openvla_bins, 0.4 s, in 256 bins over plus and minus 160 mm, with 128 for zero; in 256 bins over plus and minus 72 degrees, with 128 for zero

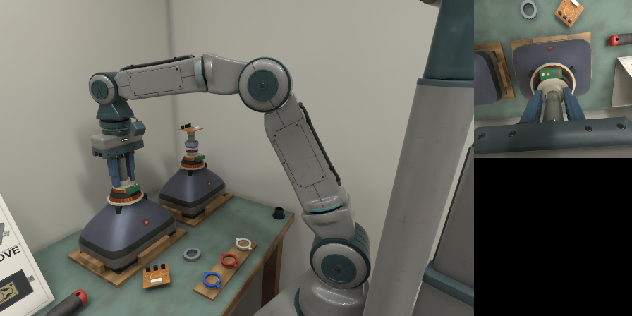R -288 53 684, -2 94 34, -51 28 -81, 33. Camera 1247, 2 -94 -33

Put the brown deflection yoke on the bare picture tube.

128 130 128 128 128 128 115
